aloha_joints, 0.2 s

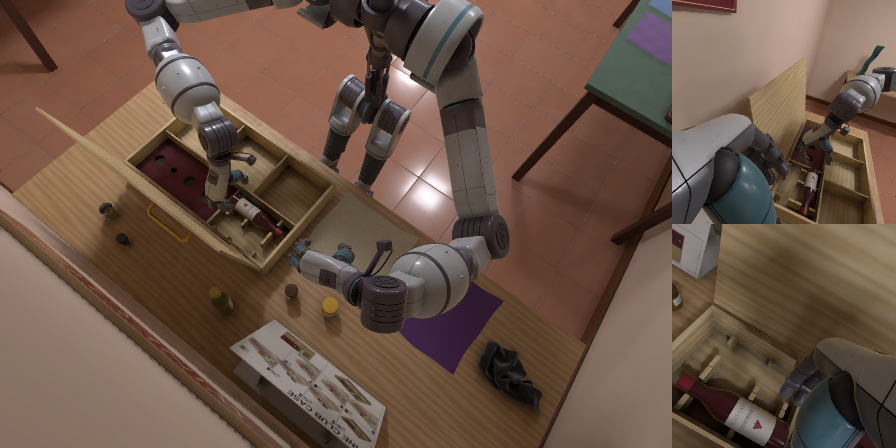R joints 79 50 -86 120 61 -79 73, 526 -120 973, -39 6 -92, 92 0 -40, 69, tips 21 13 154, 30 103 155, 6 103 155. L joints 63 46 -26 90 111 -103 2, 599 258 1267, -57 -33 -76, -56 82 7, 60, tips 21 -18 153, 30 -98 154, 6 -98 154. Torso joints 561. Base. Camera 906 425 2197, -36 -18 -91, -59 80 8
[1.099, 0.798, -0.445, 1.573, 1.930, -1.790, 0.037, 0.50, 0.021, -0.018, 0.153, 0.030, -0.098, 0.154, 0.006, -0.098, 0.154, 1.372, 0.876, -1.509, 2.094, 1.062, -1.378, 1.276, 0.58, 0.021, 0.013, 0.154, 0.030, 0.103, 0.155, 0.006, 0.103, 0.155, 0.561, 0.000, 0.000, 0.000]

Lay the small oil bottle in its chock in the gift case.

[1.107, 0.748, -0.471, 1.525, 1.868, -1.769, -0.054, 0.49, 0.021, -0.019, 0.153, 0.030, -0.097, 0.154, 0.006, -0.098, 0.154, 1.372, 0.876, -1.509, 2.095, 1.062, -1.378, 1.277, 0.59, 0.021, 0.013, 0.154, 0.030, 0.103, 0.155, 0.006, 0.103, 0.155, 0.561, 0.000, 0.000, 0.000]
